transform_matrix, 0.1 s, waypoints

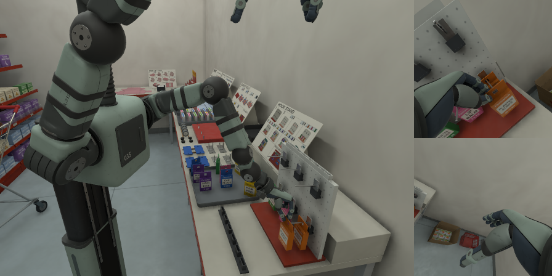R 526 -213 1554, 0 0 -100, 100 0 0, 81, tips 13 -10 103, 18 89 104, 3 89 105, -11 90 102. L 614 114 958, 21 -22 -95, -91 -41 -10, 0, tips 13 -35 105, 20 -46 105, 6 -45 105, -8 -36 49. Base. Camera 545 -596 1523, -26 89 -38, 96 28 0
right matrix: 0.000 1.000 -0.002 0.526 1.000 0.000 0.001 -0.213 0.001 -0.002 -1.000 1.554; gripper: 0.081; thumb: 0.013 -0.010 0.103; index: 0.018 0.089 0.104; middle: 0.003 0.089 0.105; ring: -0.011 0.090 0.102
left matrix: 0.368 -0.907 0.206 0.614 -0.886 -0.410 -0.219 0.114 0.283 -0.102 -0.954 0.958; gripper: 0.000; thumb: 0.013 -0.035 0.105; index: 0.020 -0.046 0.105; middle: 0.006 -0.045 0.105; ring: -0.008 -0.036 0.049
base: 0.000 0.000 0.000

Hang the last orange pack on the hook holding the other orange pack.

right matrix: 0.000 1.000 -0.001 0.526 1.000 0.000 0.000 -0.212 0.000 -0.001 -1.000 1.554
left matrix: 0.362 -0.909 0.207 0.625 -0.885 -0.404 -0.229 0.120 0.292 -0.100 -0.951 0.955; thumb: 0.013 -0.043 0.102; index: 0.019 -0.043 0.104; middle: 0.005 -0.041 0.104; ring: -0.008 -0.036 0.050
